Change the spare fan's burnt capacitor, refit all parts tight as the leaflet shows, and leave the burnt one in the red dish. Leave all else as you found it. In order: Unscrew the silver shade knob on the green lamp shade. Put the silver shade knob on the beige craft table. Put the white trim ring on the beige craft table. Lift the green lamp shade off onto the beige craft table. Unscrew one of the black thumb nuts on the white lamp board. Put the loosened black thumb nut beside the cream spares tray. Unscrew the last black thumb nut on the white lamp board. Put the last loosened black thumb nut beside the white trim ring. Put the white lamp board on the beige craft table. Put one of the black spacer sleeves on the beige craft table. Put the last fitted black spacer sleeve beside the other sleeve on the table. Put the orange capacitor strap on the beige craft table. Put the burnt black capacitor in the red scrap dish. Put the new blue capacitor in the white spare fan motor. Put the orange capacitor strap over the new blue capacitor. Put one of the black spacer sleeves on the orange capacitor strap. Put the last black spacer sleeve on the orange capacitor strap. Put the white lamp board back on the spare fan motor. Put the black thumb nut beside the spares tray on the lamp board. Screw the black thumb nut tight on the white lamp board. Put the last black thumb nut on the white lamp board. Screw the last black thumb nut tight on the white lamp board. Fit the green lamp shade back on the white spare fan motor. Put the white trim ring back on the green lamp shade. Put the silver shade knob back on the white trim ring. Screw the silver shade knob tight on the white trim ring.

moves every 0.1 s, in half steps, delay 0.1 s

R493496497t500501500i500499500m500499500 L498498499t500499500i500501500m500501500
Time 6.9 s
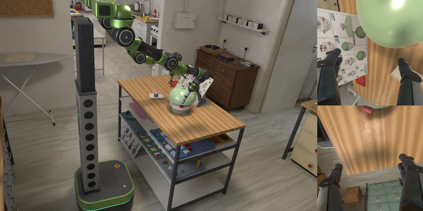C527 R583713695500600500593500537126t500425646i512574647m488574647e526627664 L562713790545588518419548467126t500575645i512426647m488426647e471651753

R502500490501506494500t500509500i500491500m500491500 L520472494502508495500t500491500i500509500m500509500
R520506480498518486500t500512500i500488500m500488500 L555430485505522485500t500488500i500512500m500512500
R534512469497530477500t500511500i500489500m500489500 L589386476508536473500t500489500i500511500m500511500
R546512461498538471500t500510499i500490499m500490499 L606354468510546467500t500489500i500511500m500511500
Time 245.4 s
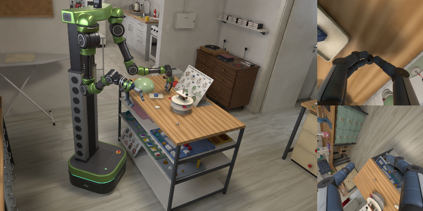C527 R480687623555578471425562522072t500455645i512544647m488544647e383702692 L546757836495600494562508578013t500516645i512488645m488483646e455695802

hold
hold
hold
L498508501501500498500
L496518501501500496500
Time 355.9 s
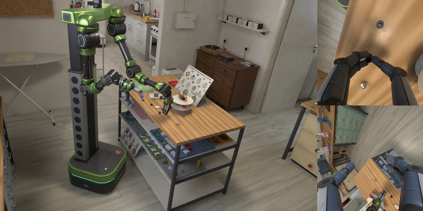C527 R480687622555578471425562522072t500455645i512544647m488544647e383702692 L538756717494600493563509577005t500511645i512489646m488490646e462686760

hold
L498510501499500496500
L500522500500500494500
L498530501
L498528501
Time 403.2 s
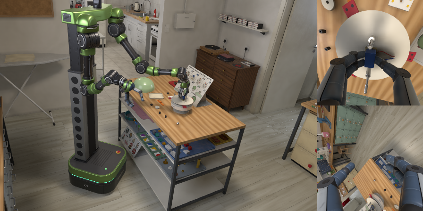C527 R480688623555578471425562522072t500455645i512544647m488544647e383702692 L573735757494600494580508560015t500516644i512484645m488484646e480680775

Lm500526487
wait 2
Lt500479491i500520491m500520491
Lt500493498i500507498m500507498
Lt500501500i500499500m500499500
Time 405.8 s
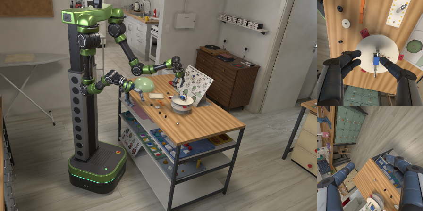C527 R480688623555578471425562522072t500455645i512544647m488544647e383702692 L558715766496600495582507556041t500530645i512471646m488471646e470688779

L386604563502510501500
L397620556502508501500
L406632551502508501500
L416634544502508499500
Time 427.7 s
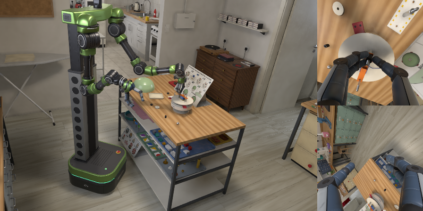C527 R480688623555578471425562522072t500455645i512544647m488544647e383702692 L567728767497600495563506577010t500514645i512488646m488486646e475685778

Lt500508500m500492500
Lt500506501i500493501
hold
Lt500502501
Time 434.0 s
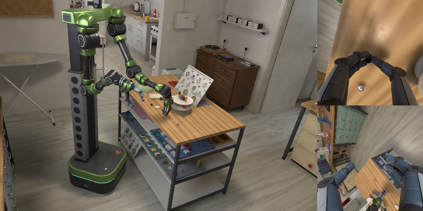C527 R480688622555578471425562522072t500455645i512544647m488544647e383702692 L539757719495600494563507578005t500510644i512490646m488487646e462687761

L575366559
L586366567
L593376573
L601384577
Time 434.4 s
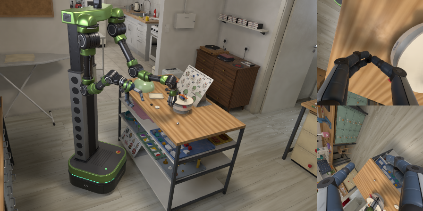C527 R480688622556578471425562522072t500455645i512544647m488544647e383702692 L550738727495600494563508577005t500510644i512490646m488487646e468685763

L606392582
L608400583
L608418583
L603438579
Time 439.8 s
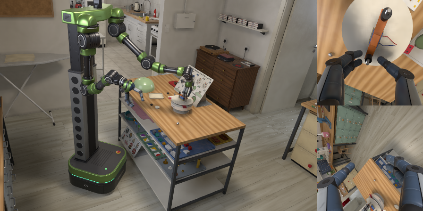C527 R480688623555578471425562522072t500455645i512544647m488544647e383702692 L581728749494600495563508577034t500526645i512474647m488474647e491667768

L498454501
L497434505
L489422530500506500500
L478426559500512500500
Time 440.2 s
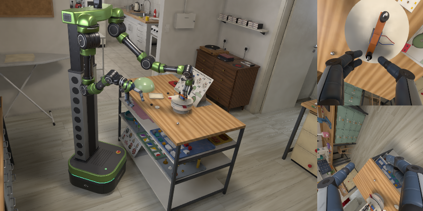C527 R480688623555578471425562522072t500455645i512544647m488544647e383702692 L581723749494600495563508577035t500527645i512474647m488474646e491667768

L464448600499520502500
L454474632497526503500
L449504652497528505500
L448528658497530503500
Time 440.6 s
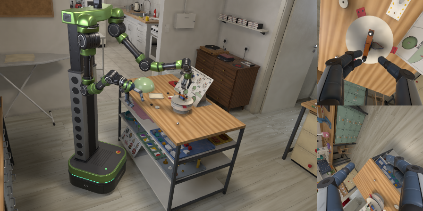C527 R480688622555578471425562522072t500455645i512544647m488544647e383702692 L577713761494600494569509572035t500527645i512474647m488474646e486674775

L449556652497530503500
L450578643497528503500
L453594636497528503500
L455600628497526503500
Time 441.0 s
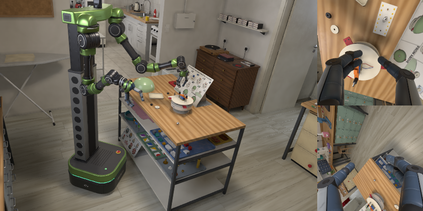C527 R480687623555578471425562522072t500455645i512544647m488544647e383702692 L569720785491599494580511559035t500527645i512474647m488474646e476684787

L463590605499520502500
L473574577498514501500
L481558555500510500500
L483548539500508500500
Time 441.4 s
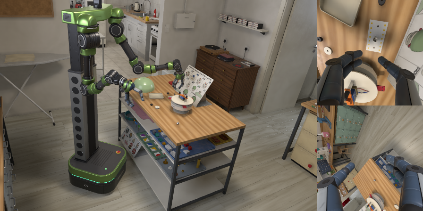C527 R480687623555578471425562522072t500455645i512544647m488544647e383702692 L563735803488599493586514549035t500527645i512474647m488474646e469690795

L487536530500506500500
L489528521500504500500
L493518514
L494512508
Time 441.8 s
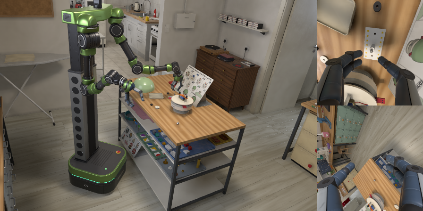C527 R480688623555578471425562522072t500455645i512544647m488544647e383702692 L561742809488599494588514546035t500527645i512474647m488474646e467691797

hold
hold
hold
L498498501
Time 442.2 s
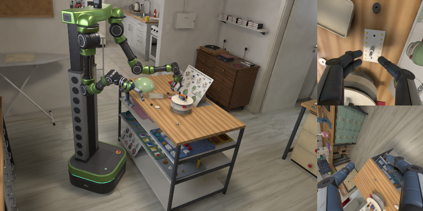C527 R480688623555578471425562522072t500455645i512544647m488544647e383702692 L561744810488599494588514545035t500527645i512474647m488474646e466691797

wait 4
L499498498
hold
hold
hold
L499524498
L499548498500502500500
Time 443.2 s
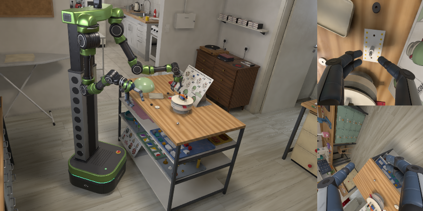C527 R480688623555578471425562522072t500455645i512544647m488544647e383702692 L561744810488599494588514545035t500527645i512474647m488474646e466691797

L499562498
L499560498
L499550498
L498542499
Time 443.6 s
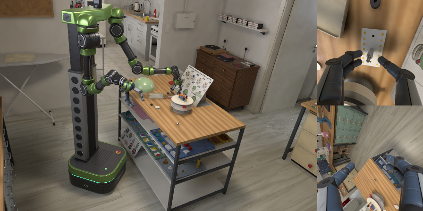C527 R480688623555578471425562522072t500455645i512544647m488544647e383702692 L562753809487599494588514545035t500527645i512474647m488474646e467691797

L498530499
L498522501
L498514501
hold
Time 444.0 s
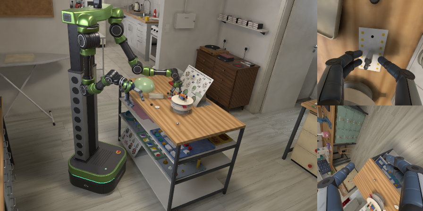C527 R480687623555578471425562522072t500455645i512544647m488544647e383702692 L562758809487599494588514545035t500527645i512474647m488474646e467691797

hold
hold
hold
Lt500496500i500505500m500504500
Lt500495500m500505500
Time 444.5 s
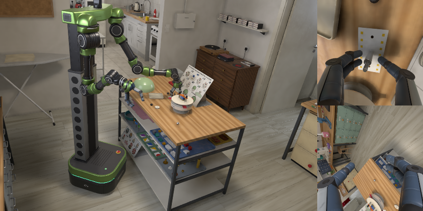C527 R480688623555578471425562522072t500455645i512544647m488544647e383702692 L562759809487599494588514545035t500527645i512474647m488474646e467691797

Li500505500
Lt500495500i500505500m500505500
Lt500495500i500505500m500505500
Li500505500m500505500
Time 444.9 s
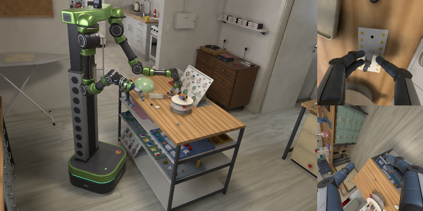C527 R480688623555578471425562522072t500455645i512544647m488544647e383702692 L562759809487599494588514545023t500521645i512481647m488480646e467691797

Lt500495500i500505500m500505500
Lt500495500i500505500m500505500
Li500505500m500505500
Lt500496500i500505500m500505500
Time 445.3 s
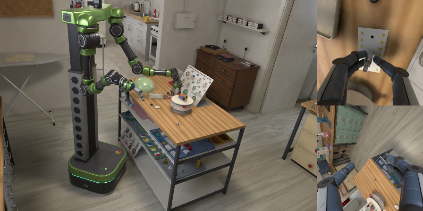C527 R480687623555578471425562522072t500455645i512544647m488544647e383702692 L562759809487599494588514545012t500515645i512486647m488486647e467691797

Lt500497499i500503499m500502499
Lt500491496i500508496m500506497
L498496501
L498490501i500508496
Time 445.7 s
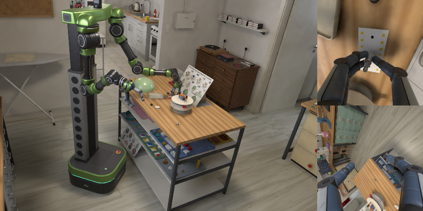C527 R480688623555578471425562522072t500455645i512544647m488544647e383702692 L561759809487599494588514545006t500512645i512488647m488490645e467691797

L498476501t500490495i500510496m500506498
L498450499t500487494i500512495m500507497
L499418496i500513495m500508497
L501382489500498500500t500486494i500514494m500508497
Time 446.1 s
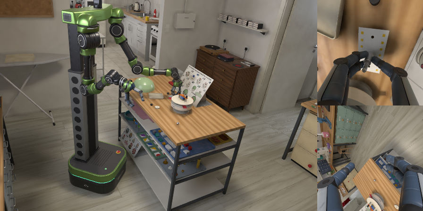C527 R480687623555578471425562522072t500455645i512544647m488544647e383702692 L562755809488599494588514545004t500511644i512488646m488491645e467691797

L504358483t500484492i500516493m500510496
L507346465500496500500t500482491i500518492m500511495
L513346447500494500500t500481490i500520491m500512495
L517354423498492501500
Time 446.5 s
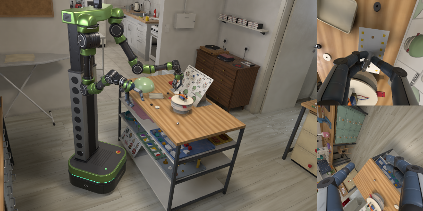C527 R480687623555578471425562522072t500455645i512544647m488544647e383702692 L563734806488599494588513546002t500510643i512488646m488493644e468690796

L522364403499490502500m500509496
L526386384499490502500t500483491
L530406368501488502500
L535432355500486500500t500483492i500519491m500507497
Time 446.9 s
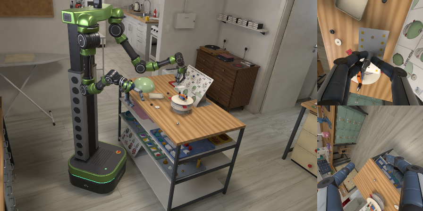C527 R480688623555578471425562522072t500455645i512544647m488544647e383702692 L566714791488599493585514550002t500510643i512488646m488494644e475686791

L536454346500486500500
L536476346500486500500
L533494357500488500500
L521508399500490500500t500484492
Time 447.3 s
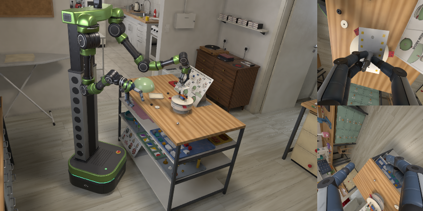C527 R480688623555578471425562522072t500455645i512544647m488544647e383702692 L572707767488599492581514557002t500510643i512488646m488494644e483678781

L510516444t500485492m500506497
L503518479t500485493i500519492
L498516494m500506498
L496512501
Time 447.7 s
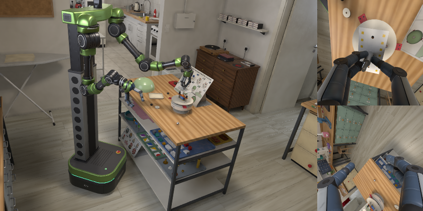C527 R480688622555578471425562522072t500455645i512544647m488544647e383702692 L575709757488599492579514559002t500510643i512488646m488494644e486674774

L496508501
L498506501
Lt500486494i500518492m500505498
Lt500487494
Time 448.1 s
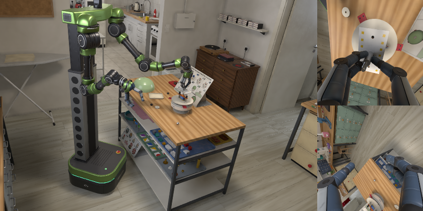C527 R480688623555578471425562522072t500455645i512544647m488544647e383702692 L575711757488599492579514559002t500510644i512488647m488494645e486675774

Li500517492m500504498
L497498503t500488494
Lm500503498
Lt500488495m500503499
hold
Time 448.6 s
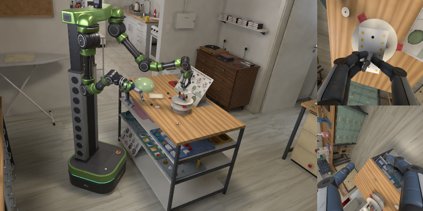C527 R480688623555578471425562522072t500455645i512544647m488544647e383702692 L575712757489599492579514559002t500510644i512488647m488493645e486675775

hold
L498502501499498502500
L497506503499494504500
L497508503500494506500
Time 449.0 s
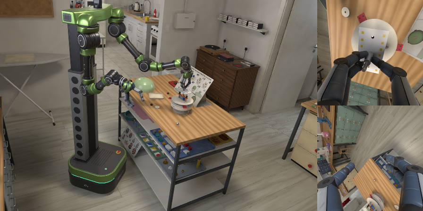C527 R480688623555578471425562522072t500455645i512544647m488544647e383702692 L574712757488599492579514559002t500510644i512488647m488493645e486675775

L499508502
L499504502t500489495i500516493m500502499
L499502502
hold
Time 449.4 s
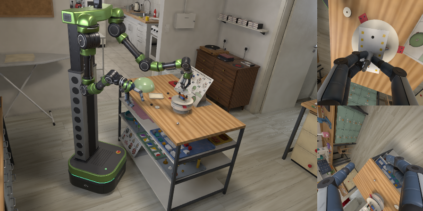C527 R480688623555578471425562522072t500455645i512544647m488544647e383702692 L574713758486599491577517561002t500510644i512488647m488493645e487674775

hold
hold
L498500501500498500500
L498502499
L498504499
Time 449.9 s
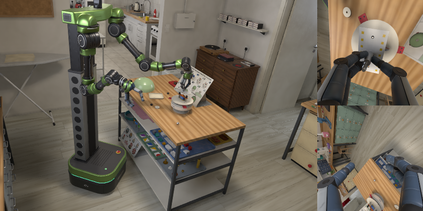C527 R480688623555578471425562522072t500455645i512544647m488544647e383702692 L574714758486599491577517562002t500510644i512488647m488493645e487674775

L498506499500498500500
L496506501
L496506501
hold
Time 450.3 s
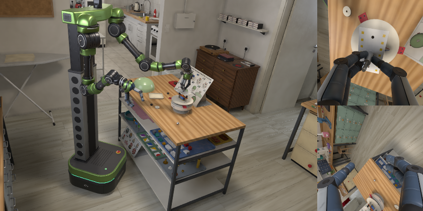C527 R480688623555578471425562522072t500455645i512544647m488544647e383702692 L574715758486599491576517562002t500510644i512488647m488493645e487674774

hold
hold
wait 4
L497498503
Li500517492
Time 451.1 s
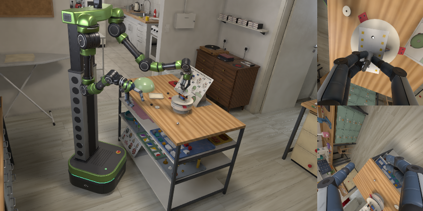C527 R480688623555578471425562522072t500455645i512544647m488544647e383702692 L574716758486599491576517563002t500510644i512488647m488493645e486674775

hold
hold
L498506501
L498512501
L498516501
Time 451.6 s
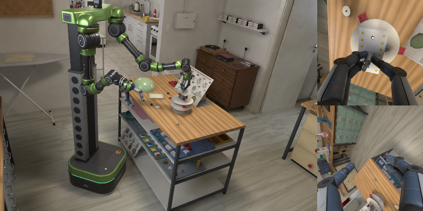C527 R480688623555578471425562522072t500455645i512544647m488544647e383702692 L574716758486599491576517563002t500510644i512488647m488493645e486674775

L498512501
hold
hold
hold
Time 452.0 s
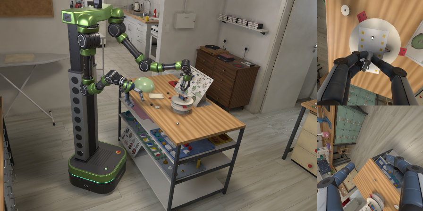C527 R480688623555578471425562522072t500455645i512544647m488544647e383702692 L574719758486599491576517563002t500510644i512488647m488493645e486674775

hold
L497500503t500494498i500509496m500501500
Lt500500501i500501500m500501500
Lt500502500i500499500m500498500
Lt500503500i500498500m500497500
Lt500504500i500497500m500495500
Lt500508500i500493499m500489501
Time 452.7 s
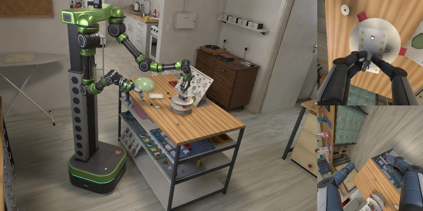C527 R480688622555578471425562522072t500455645i512544647m488544647e383702692 L574719758486599491576517563006t500512644i512485647m488492645e486674775

L496498501t500512500i500487499m500481501
Lt500511500i500490499m500480501
Lt500507501i500494500m500489501
L498498501i500499501m500498501
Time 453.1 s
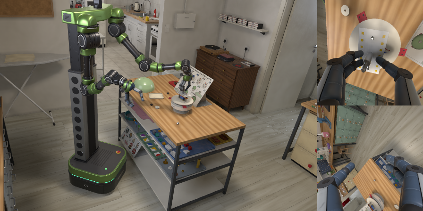C527 R480687623555578471425562522072t500455645i512544647m488544647e383702692 L574719758486599491576517563031t500523645i512475646m488476646e486674775

L498492501
L498482501t500501500i500501500
L498462501
L499438502
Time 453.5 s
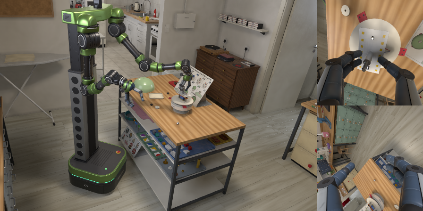C527 R480688623555578471425562522072t500455645i512544647m488544647e383702692 L574718758486599491576517563036t500527646i512474647m488474647e486674775

L496414507
L492400517499498498500
L481420546499496498500
L465464588501494498500
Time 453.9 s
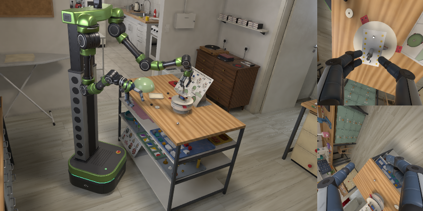C527 R480688623555578471425562522072t500455645i512544647m488544647e383702692 L574707759486599491576517563036t500527645i512474646m488474647e488673775

L454518624501492498500
L447562640503490497500
L444590643503490497500
L444604641503490497500
